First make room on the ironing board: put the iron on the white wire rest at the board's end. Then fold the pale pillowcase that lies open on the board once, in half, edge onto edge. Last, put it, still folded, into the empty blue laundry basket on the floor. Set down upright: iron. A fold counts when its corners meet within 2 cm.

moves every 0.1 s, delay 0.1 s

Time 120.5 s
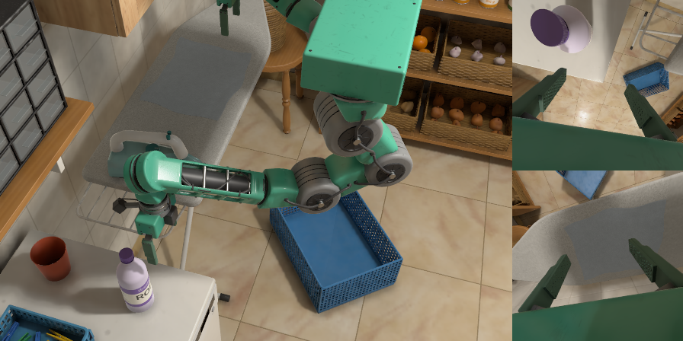C550 R477788646500600500472500404104e551753595 L444797442500600500528500596104e532764460

hold
L500500504
L501499510
L501498521500499501500
L502496532501498502493
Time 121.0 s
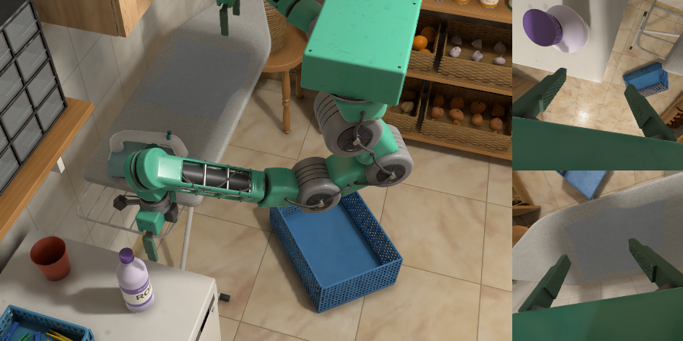C550 R477788646500600500472500404104e551753595 L445797445500600500528500596104e533764460

L501496544501498502500
L499496551501497503492
L495496555501497503500
L492497556501497503494
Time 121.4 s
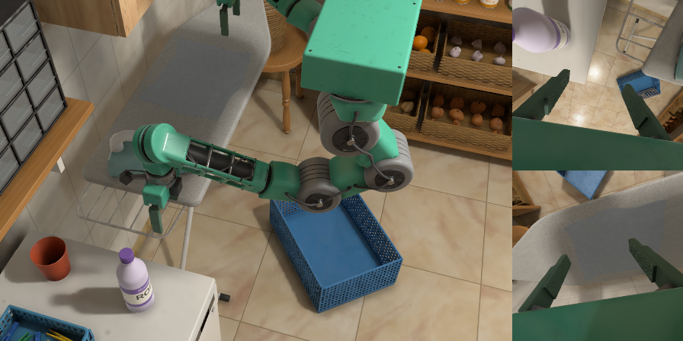C550 R477788646500600500472500404104e551753595 L444795464496600500524501597091e534767462

L489498556501497504500e489504509
Re500499500 L488499556502497504494e486505510
L488499556502497504500
L487499556501496504493
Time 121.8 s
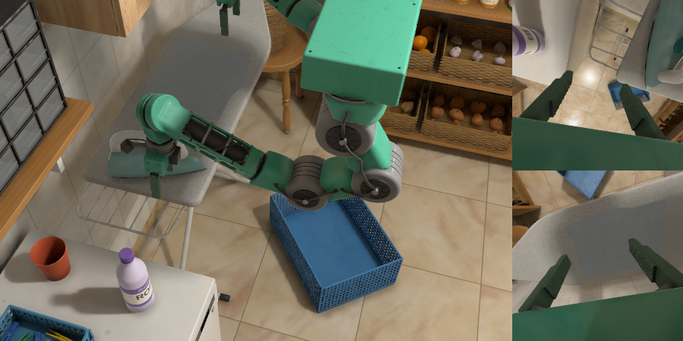C550 R477788646500600500472500404104e551753595 L439795488491600501520501598081e530769466

L487498556501496504500
L488499555502497504493
L488499556502497504500
L487499556501497504500
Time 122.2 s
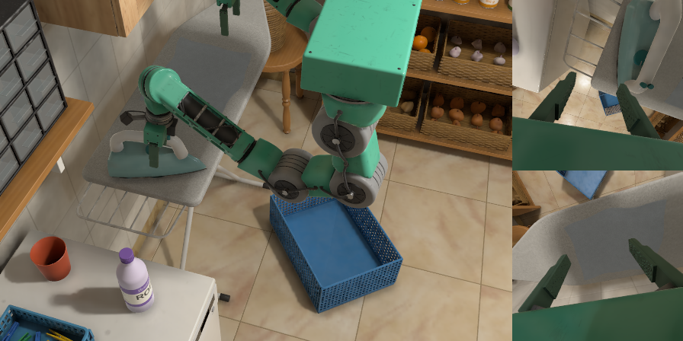C550 R477788646500600500472500404104e551753595 L434794508486599501515501599070e522771473

L488499551501497504500e485493523
L490498545501497503500e488492520
L492499535501498503500
L494500524501499502500
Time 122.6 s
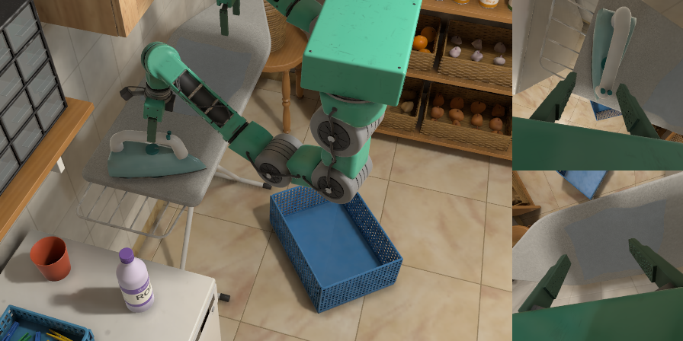C550 R477788646500600500472500404104e551753595 L428794532481598501510501600070e514769482

L496500512
hold
L499500500
hold
L500500500500500500495
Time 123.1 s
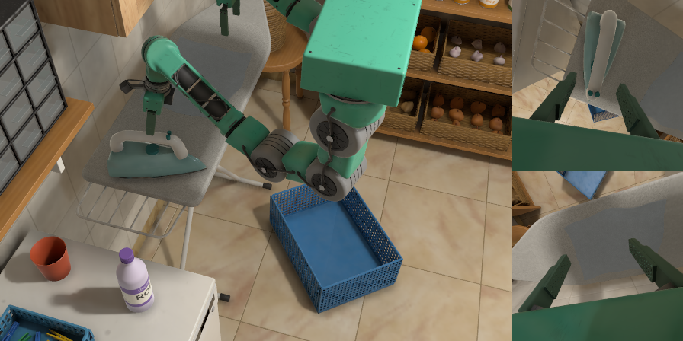C550 R477788646500600500472500404104e551753595 L427794537480598502509500600070e512768486

L499502500
L499505500500500500490
L497511500
L496518500500499500485
L494524501
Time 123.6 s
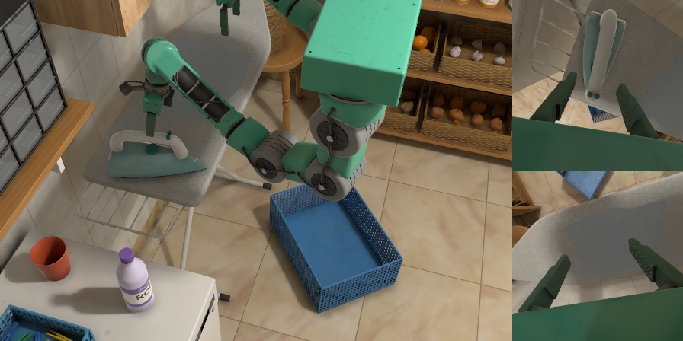C550 R477788646500600500472500404104e551753595 L427795537480598502509500600069e512769486

L493528502500498501500
L494529502
L495526502501499500500
L496519501
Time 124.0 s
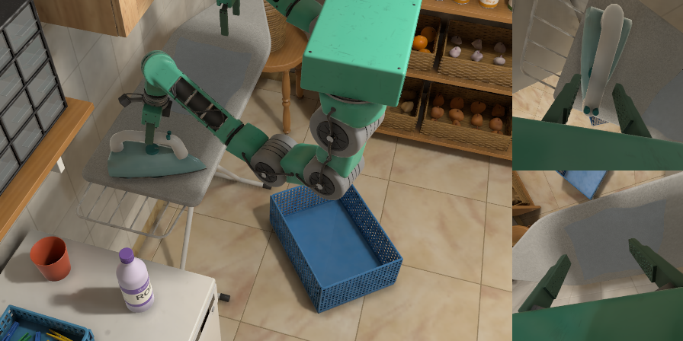C550 R477788646500600500472500404104e551753595 L424807537479598501507501600055e512772485

L497513500
L499507500
L499503500
hold
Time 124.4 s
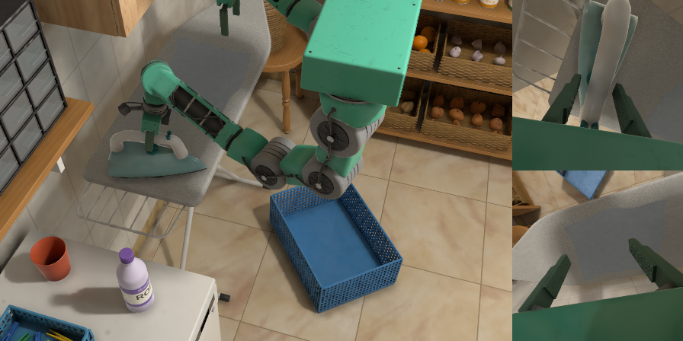C550 R477788646500600500472500404104e551753595 L423813537479598502506500600055e512774485

L500500500
L501500500500500500460
L501500500500500500460
L500500500500500500460
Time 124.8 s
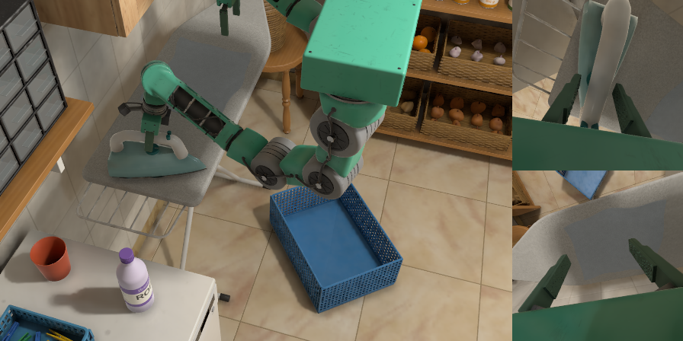C550 R477788646500600500472500404104e551753595 L422814537479598502506500600055e512774485

hold
hold
L500500500500500500460
L500500500500500500460
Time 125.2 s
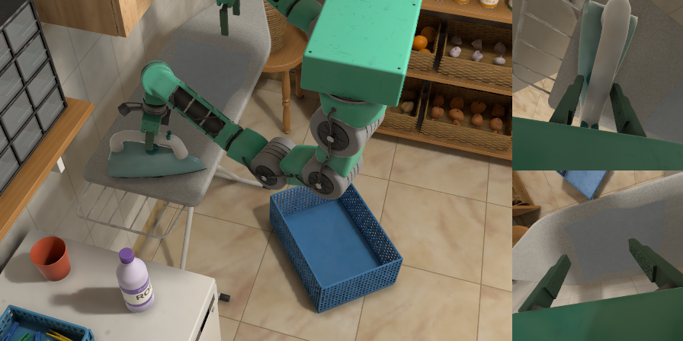C550 R477788646500600500472500404104e551753595 L422814537479598502506500600041e512774485

L500500500500500500463
L500500500
hold
hold
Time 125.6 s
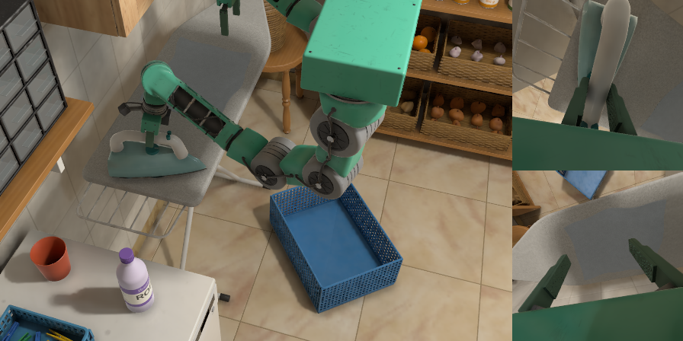C550 R477788646500600500472500404104e551753595 L422814538479598502506500600029e512774485

L500498500
L500494500
L499489496
L497483491500501500500
L493478481500503501500
L491475471500505502500
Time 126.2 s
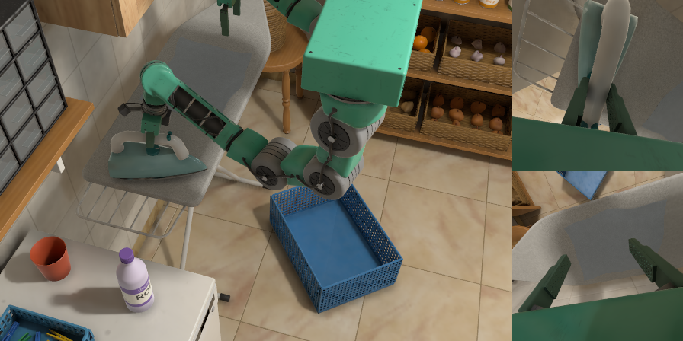C550 R477788646500600500472500404104e551753595 L423812535481598501507500600029e511774485

L489480461500506501500
L485488456500506501500
L480495455500506501500
L476497456500507501500
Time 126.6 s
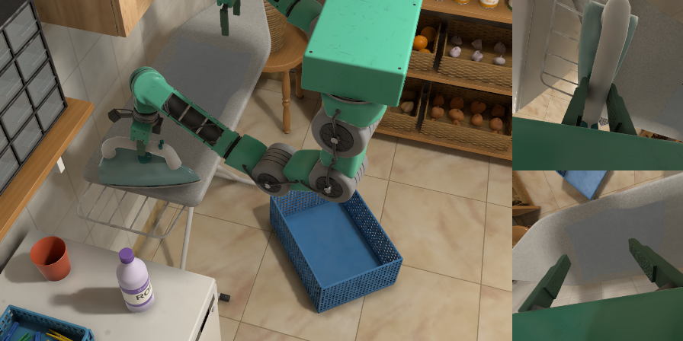C550 R477788646500600500472500404104e551753595 L419806520480598503516500599029e512774479

L474499460500506501500
L475501466500505501500
L480500475500504500500
L486498484500503500500
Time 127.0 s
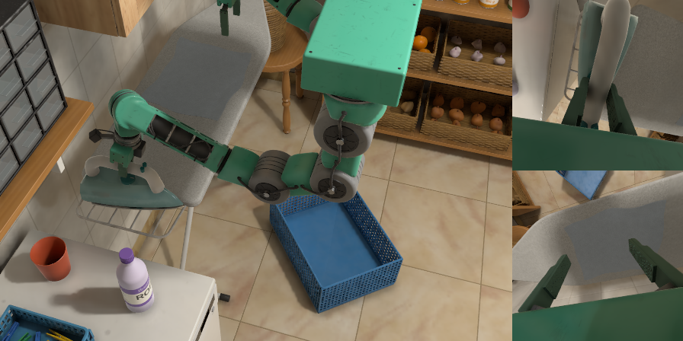C550 R477788646500600500472500404104e551753595 L410808503480598506525500597029e509774473

L492496492
hold
L500497500
hold
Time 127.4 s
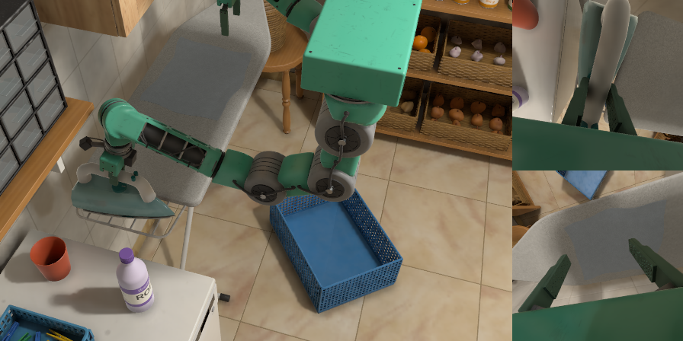C550 R477788646500600500472500404104e551753595 L406808498480598506528500596029e506773472

hold
hold
L499495500
L498495500
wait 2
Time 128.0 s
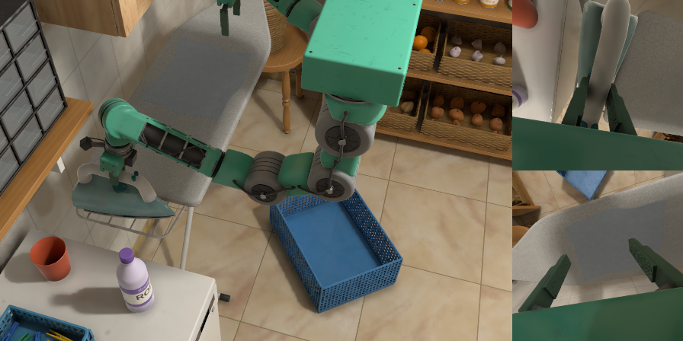C550 R477788646500600500472500404104e551753595 L406808498480598506528500596029e506773472

hold
L499498500
L499501500e501498500
L499506500e502499500
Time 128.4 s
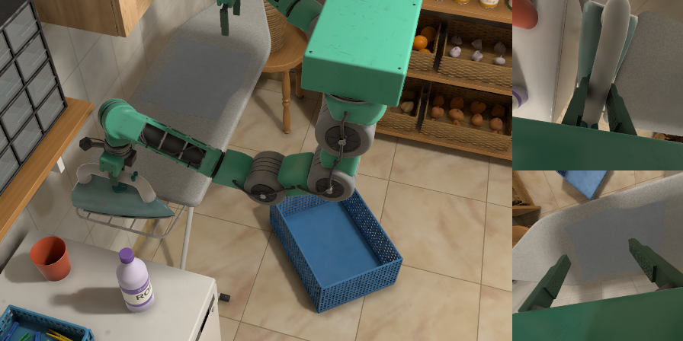C550 R477788646500600500472500404104e551753595 L406809498480598506528500596029e506773472

L499510500e502501500
L500512500
L499510500
L499506499
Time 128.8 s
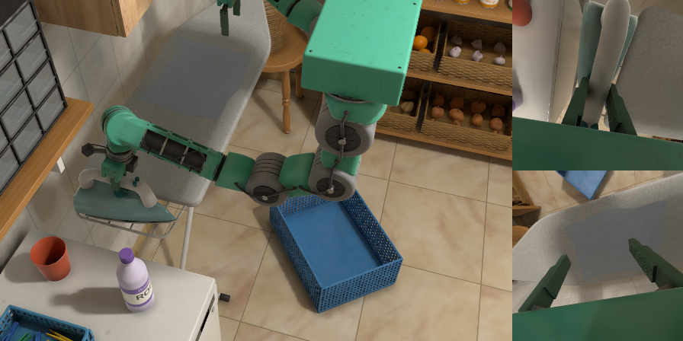C550 R477788646500600500472500404104e551753595 L406815499480598506528499596029e508774472

L499504499
L499501499
L499499500
hold
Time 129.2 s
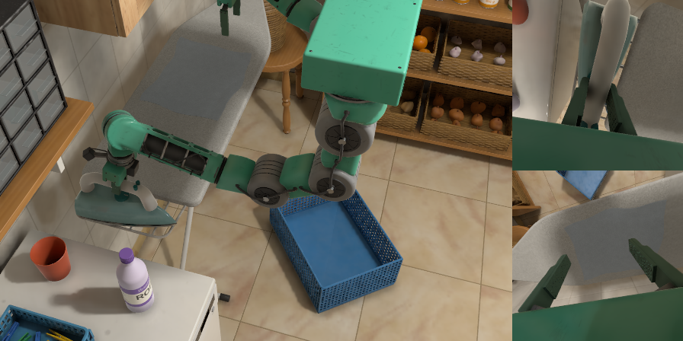C550 R477788646500600500472500404104e551753595 L406818498480598506528500596029e508775472

hold
L499501500500500500526
hold
hold
hold
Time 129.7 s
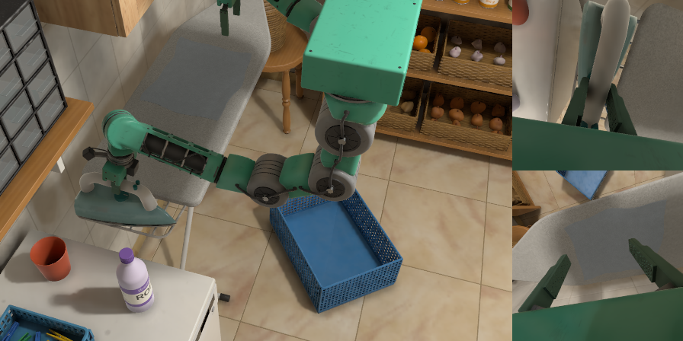C550 R477788646500600500472500404104e551753595 L405818499480598506528500596030e508775472

hold
hold
hold
hold
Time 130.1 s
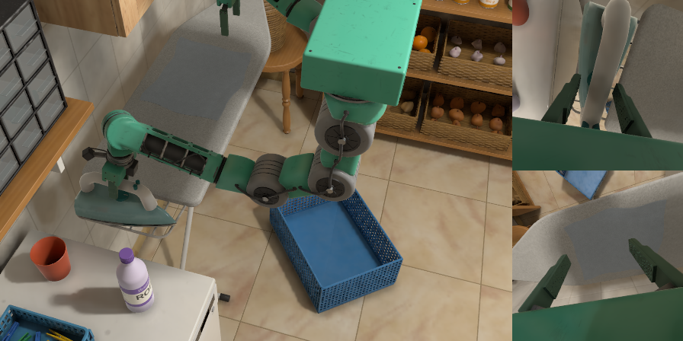C550 R477788646500600500472500404104e551753595 L405818498480598506528500596055e508775472

R500500499 L500500500
R499502495 L501495500
R496505489 L503488499
R493510478 L505478498500501500500
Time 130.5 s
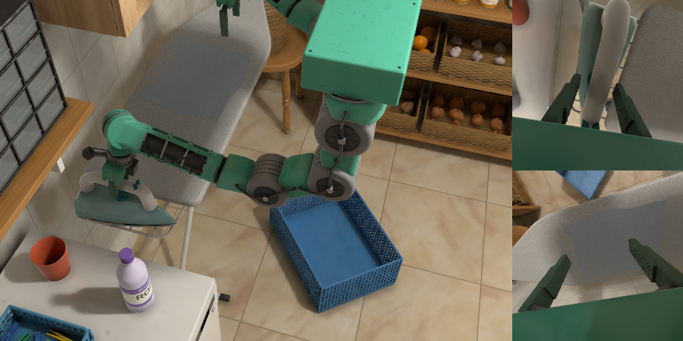C550 R476789645500600500472500404104e551753594 L406817498480598506528500596055e508775472

R490513469500499500500 L507470498500502500511
R489515463500494500500 L510466499499506499500
R488514461500487500500 L514469502498512499520
R488510462500478500500 L518477506497521498500
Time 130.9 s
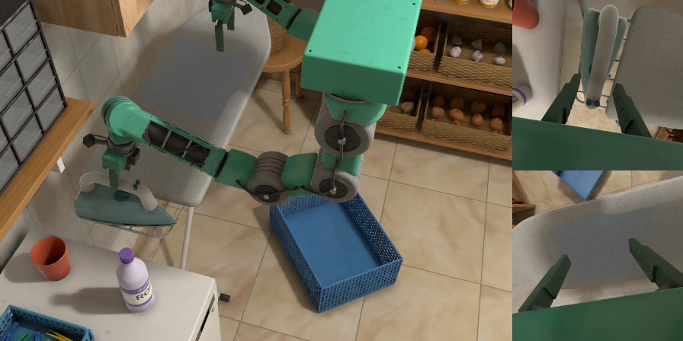C550 R472794631500600500478500403104e552757590 L409804498480598506534501594056e509772472

R489507464500471500500 L522487509496529497527
R489504467500464500500e500504491 L524493511495536497500
R490502469499461500500e499504493 L525498512495539497521e505496501
R490502469499459500500 L525499513494541497500
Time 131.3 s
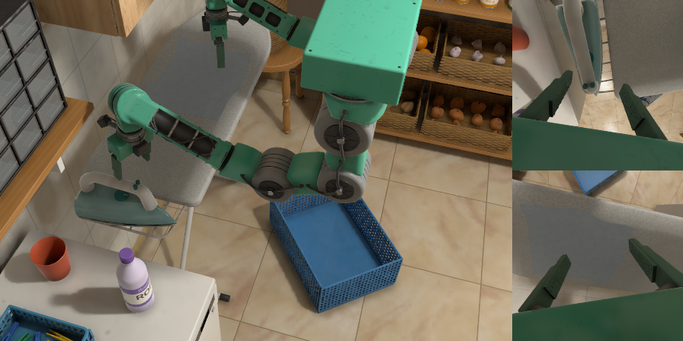C550 R469797618500600501515501401104e553759585 L417799501486599508566503575083e511769472

R491502469500459500500 L525500512494541497512
R491502468500459500500e499502493 L526498511494542497500
R490502469500460500500 L525499510495541497500
R490501472500463500500 L522499510496537497500
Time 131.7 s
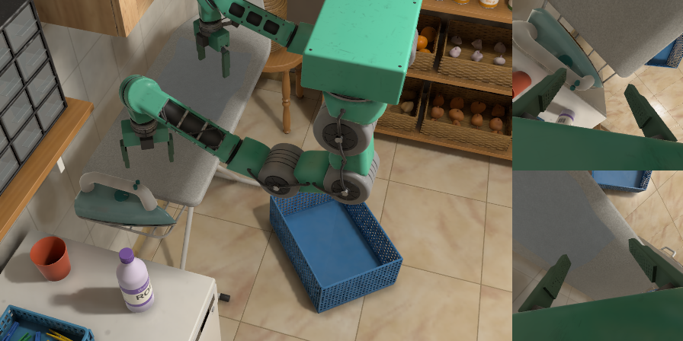C550 R464798603500600500574500433104e553760582 L429798507495600505599504516104e515767473

R493501477499469500500 L519500508496531497500
R495501483499477500500e498503497 L514499506497523498500
R497500490500486501500 L509500504498514499500
R498500494500494500500 L504500502499507499500
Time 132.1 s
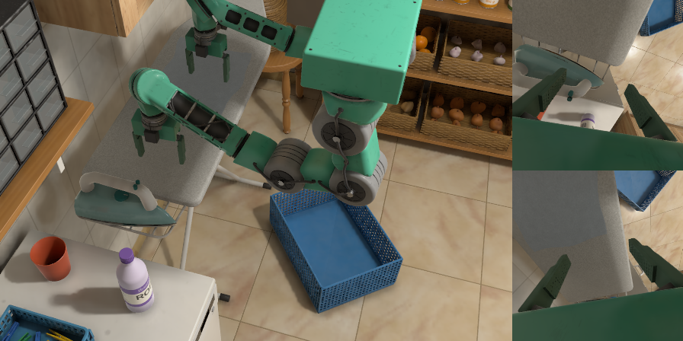C550 R462799594500600500595500469104e552759580 L436798511500600501597501475104e519763474

R499499498500498500500
L499500500500500500500
hold
hold
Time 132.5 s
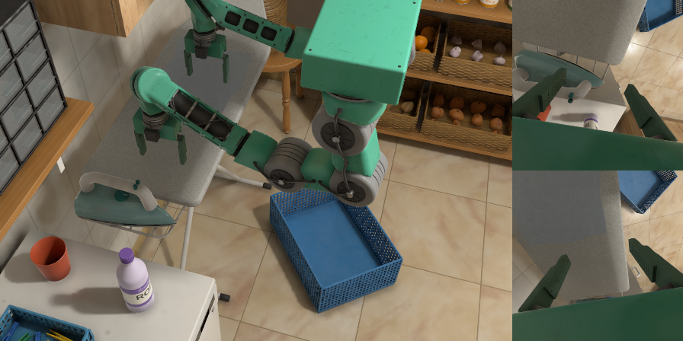C550 R461798593500600500596500472104e552760580 L437798511500600500596500472104e519763474

B501495500
B502485500
B504473500
B506463501
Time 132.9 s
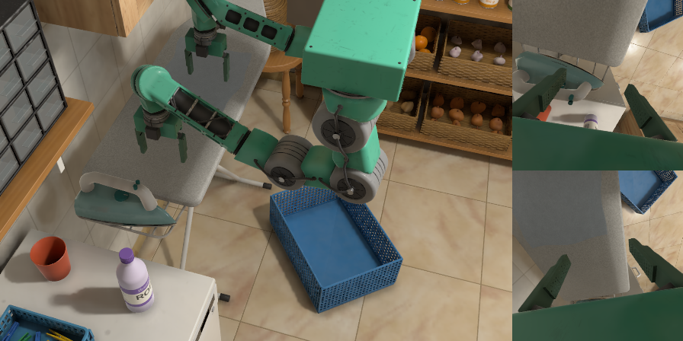C550 R462798597500600500596500472104e552760582 L437798514500600500596500472104e520763477

B507455501
B508447501
R501500502 B509440501
B510436501
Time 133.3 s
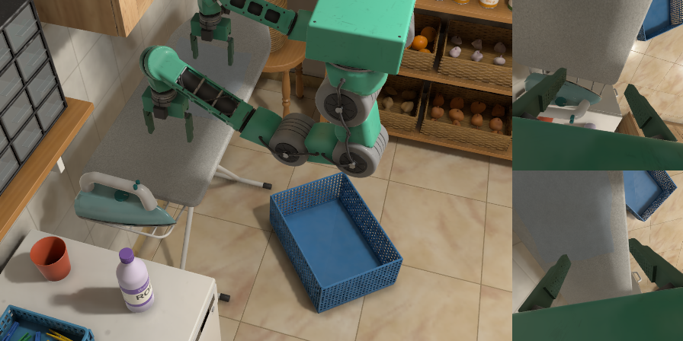C550 R464798617500600500596500472104e554760601 L440798535500600500596500472104e522763495

B511435501
B511433501
B510434501
B509437501
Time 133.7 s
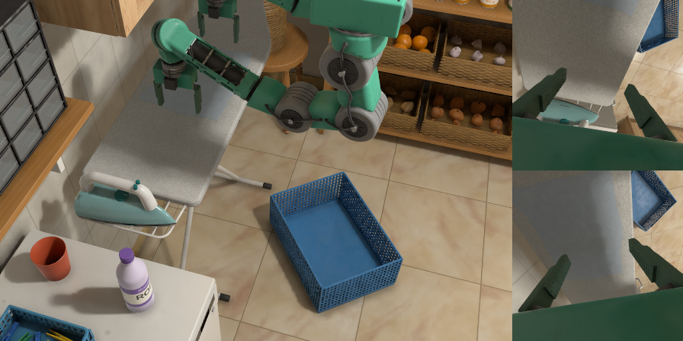C550 R468798646500600500596500472104e558760629 L444798563500600500596500472104e526763523

B509442501
B508448501
B507457500
B506465500
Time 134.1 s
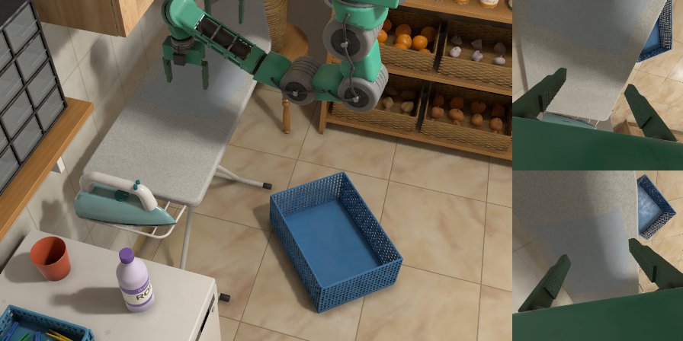C550 R470798668500600500596500473104e561760654 L447798585500600500596500473104e529763549

B504475500
B502486500
hold
hold
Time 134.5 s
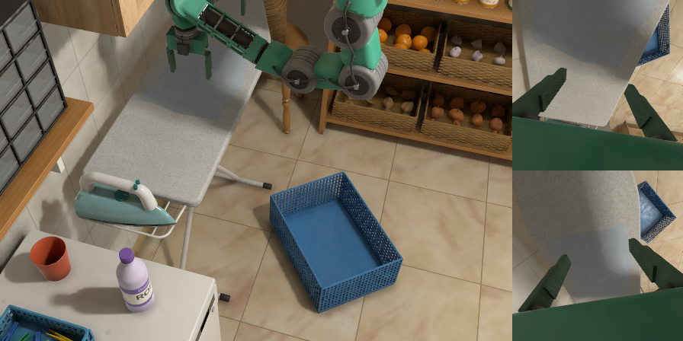C550 R472798680500600500596500473104e562760666 L448798597500600500596500473104e531763560

hold
hold
hold
hold
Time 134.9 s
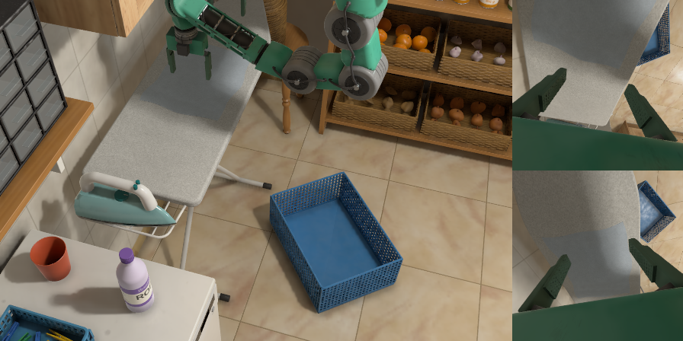C550 R472798679500600500596500473104e562760666 L448798596500600500596500473104e531763560

R497505500500501500500 L498505502500501500500
R494512499500502500500 L496512505500502500500
R490522499500504500500 L492522510500504500500
R485531498500506500500 L489531514500506500500
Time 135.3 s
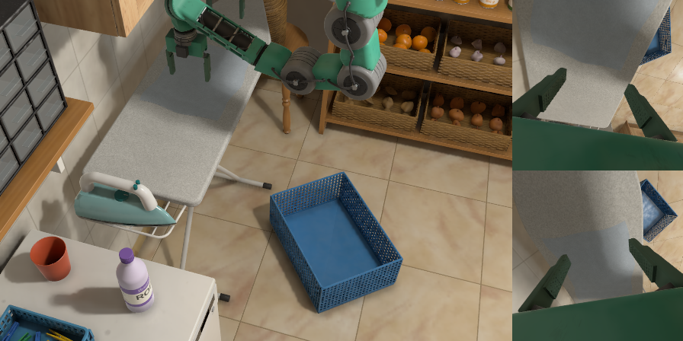C550 R470802679500600500596500471104e561761666 L447802598500600500596500471104e530764561

R481539498500508500500 L487540517500508500500
R478544498500509501500 L485544520500509501500
R477547498500509501500 L484547521500509501500
R478545497500509501500 L485545520500509501500
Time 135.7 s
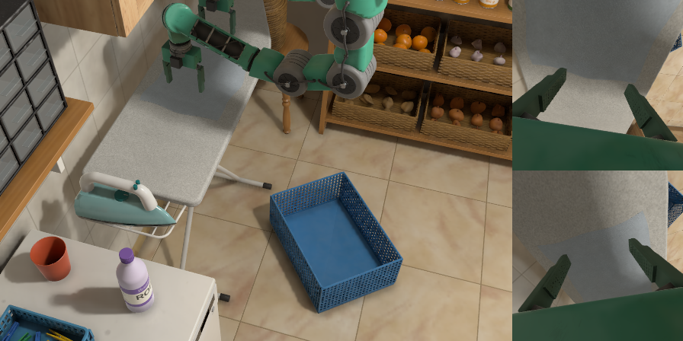C550 R463817678500600500592500461104e556767666 L441816604501600500592499461104e525769564

R482539497500507501500 L487540516501507501500
R487533498500505501500 L490533513501505501500
R492524499500503501500 L495524507500503500500
R496516500500502500500 L497516504500502500500
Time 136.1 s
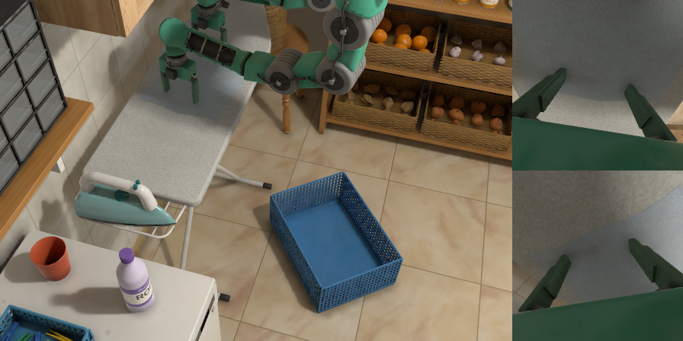C550 R456833677500600500587500452104e549770666 L436834611500600500587500452104e520771568

R498509500 L499509501
R499505500 L500506500
hold
hold
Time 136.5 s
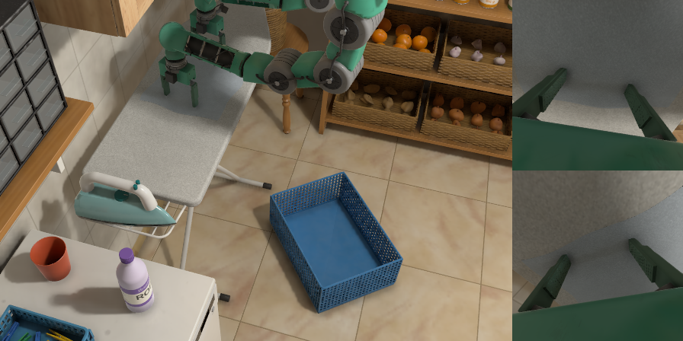C550 R454838677500600500587500450104e548771666 L435838612500600500587500450103e519771568

R501502500 L500502500
R501503500500500500490 L500503500500500500490
R501504500 L501504500
R501505500500500500490 L501505499500500500490
R501506500 L501506499
R501506500500500500490 L501507499
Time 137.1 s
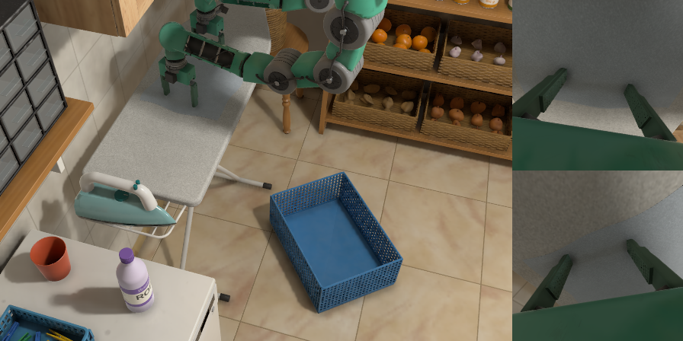C550 R454839677500600500586500450094e548771666 L435838612500600500587500450100e519771568

R502506500500500500490 L502507499500500500490
R502506500500500500490 L502507499500500500490
R502506500500500500490 L502507499500500500490
R502507500500500500490 L502507499500500500490
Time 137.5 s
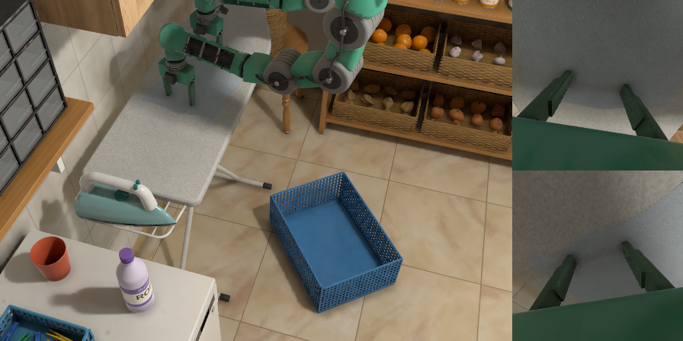C550 R454839677500600500586500450078e548771667 L435839612500600500587500450083e519772569

R502507500500500500490 L502507499500500500490
R502507500500500500490 L502507499500500500490
R502507501500500500490 L502508499500500500490
R502507501500500500490 L502508499500500500490
